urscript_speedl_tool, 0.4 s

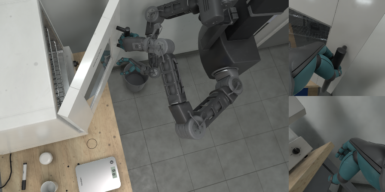R -11 1368 556, -91 29 -30, -34 -9 94, 56, tips 15 11 124, 20 82 125, 4 82 125, -12 83 122. L 13 951 554, -28 63 73, 93 0 36, 0, tips 16 -38 123, 20 -49 123, 5 -55 125, -12 -61 121. Base. Camera 2235, 10 96 26, 99 -10 0

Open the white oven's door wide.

speedl(in_tool([0.000, 0.000, 0.000, 0.00, 0.00, 0.00]), a=5) # right
rq_move(106) # right
set_thumb([0.000, 0.000, 0.000]) # right
set_index([0.000, 0.000, 0.000]) # right
set_middle([0.000, 0.000, 0.000]) # right
set_ring([0.000, 0.000, 0.000]) # right
speedl(in_tool([-0.107, 0.138, -0.135, -0.46, -0.10, 0.39]), a=5) # left
rq_move(255) # left
set_thumb([-0.002, 0.001, 0.003]) # left
set_index([0.000, 0.000, 0.000]) # left
set_middle([0.000, 0.001, -0.003]) # left
set_ring([0.000, 0.000, 0.000]) # left
set_base([0.000, 0.000, 0.000])
